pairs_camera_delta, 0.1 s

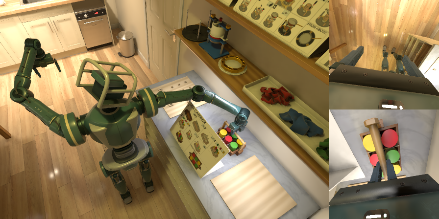R 471 156 1336, -1 61 79, 89 -36 29, 15. L -740 -238 1261, -1 62 79, 90 -34 28, 110. Base. Camera 1274, 1 -62 -79

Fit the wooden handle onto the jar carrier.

R: position x=+1 y=+4 z=+4 rotation rx=-0.4 ry=+0.1 rz=-0.2 grip=-14 | L: position x=+0 y=+0 z=+0 | base forward=+0 left=+0 turn_left=+0.0
